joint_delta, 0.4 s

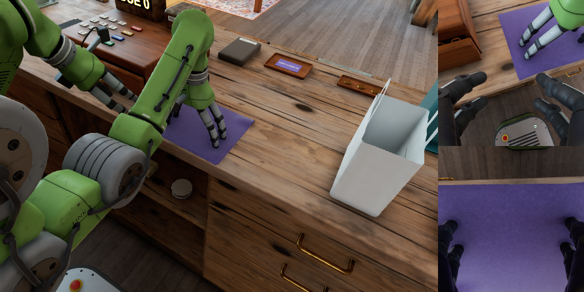R joints -6 -10 83 45 111 157 28, 511 -149 914, 2 0 -100, 1 100 0, 126, tips 18 -74 146, 18 75 146, -18 75 146, -18 -74 146. L joints -37 -38 78 100 41 -136 152, 418 -4 1009, 54 -19 -82, -34 -94 0, 60, tips 18 38 147, 18 -38 147, -18 -38 147, -18 38 146. Torso joints 652. Camera 51 -458 1414, 63 32 -71, 51 -86 7

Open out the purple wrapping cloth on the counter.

R501496492504504496500492t501504501i500495501m500496501r500502501 L500505500495499501500499t500500500i500501500m500502500r500499500
